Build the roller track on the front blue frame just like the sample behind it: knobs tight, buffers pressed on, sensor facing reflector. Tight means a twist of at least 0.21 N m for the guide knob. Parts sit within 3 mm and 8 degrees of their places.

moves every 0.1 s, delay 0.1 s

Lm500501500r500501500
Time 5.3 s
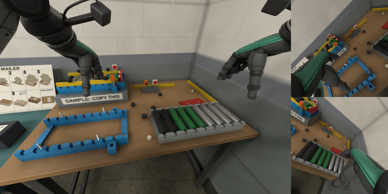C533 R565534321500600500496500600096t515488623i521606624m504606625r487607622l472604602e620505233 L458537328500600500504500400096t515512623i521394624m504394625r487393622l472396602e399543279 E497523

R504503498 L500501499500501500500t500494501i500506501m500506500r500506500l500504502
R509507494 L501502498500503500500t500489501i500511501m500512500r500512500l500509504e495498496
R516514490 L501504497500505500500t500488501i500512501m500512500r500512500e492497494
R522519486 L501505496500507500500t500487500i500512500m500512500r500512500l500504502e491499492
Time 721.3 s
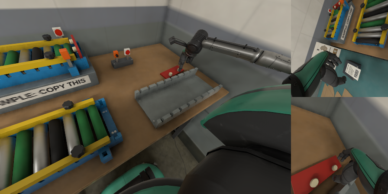C550 R561588390502600504531496595060t515510625i524585626m506584626r490540563l478540556e608531299 L362540224470595488497487401044t515483624i521424625m504424625r487424622l472422609e400544150 E468542

R499495500500494500500r500500502l500500502 L513495526495512509500t500495500i500503500m500502500
R499496500499491500500 L513495526495512508500t500502500i500498500m500499500
R499497500499490500500l500500502 L514496526495513508500m500499500
R498497500500490500500l501500501 L515497525495513508500i500498500
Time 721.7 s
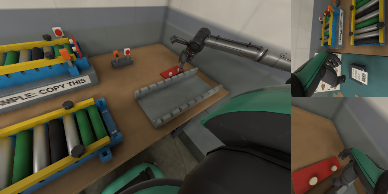C550 R561587390501600503523496597076t515501625i524592626m506593625r490540566l478539558e608530298 L367538236455589488481477405038t515479624i521427625m504426625r487424622l472422609e395538155 E468542

R498497499500489500500 L516497525495514508500
R497498499499489500500 L517497525495514507500
R497499499499490501500 L518497525495513507500
R497499500500490501500 L518498525495513507500
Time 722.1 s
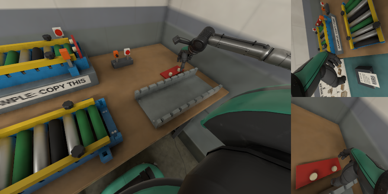C550 R560586390501600503507497600076t515501625i524592626m506593625r490540566l479539559e609528296 L373537247443582491465466412042t515482624i521425625m504425625r487424622l472422609e390532161 E468542

R497499500500489500500 L519499525495514508500
R496499499499489500500 L519499525496514508500
R496500499499489500500 L519500525496514507500
R496501499500490500500 L519501525495513507500
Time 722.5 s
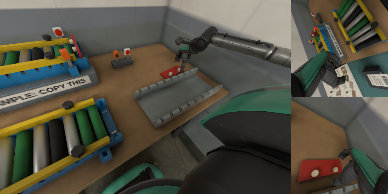C550 R558586390501600502491498600076t515501625i524592626m506593625r490540566l479539559e610527295 L381536258432574498453455424042t515482624i521425625m504425625r487424622l472422609e386525170 E468542

R496501499500490500500 L520501525495513508500
R497500499499489501500 L521500524495514507500
R498500500499489501500 L522501523495514507500e498483524
R497500500500490500500 L524502522496513507500
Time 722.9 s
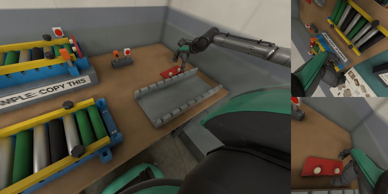C550 R557586389500600501475499597076t515501625i524592626m506593625r490540566l479539559e610527295 L389536270425566507445444439042t515482624i521425625m504425625r487424622l472422609e384519182 E468542

R497500500500490500500 L525502521496514507500
R497499500500489500500 L525503521496515507500
R497501499499489500500 L525504520495514507500
R497502499499490500500 L525504519495514506500
